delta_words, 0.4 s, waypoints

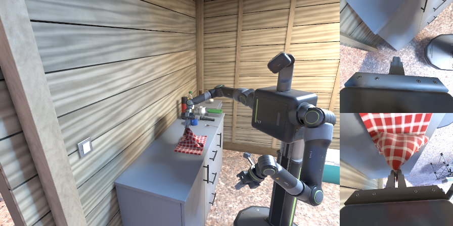R 100 649 1451, -19 77 -62, 94 -4 -33, 7. L 291 670 755, -41 83 37, 89 29 34, 0. Camera 830, -2 34 94, 100 6 0

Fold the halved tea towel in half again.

R left 7 up 17 near 19 tipaway 0 open 1 L right 0 tipaway 0
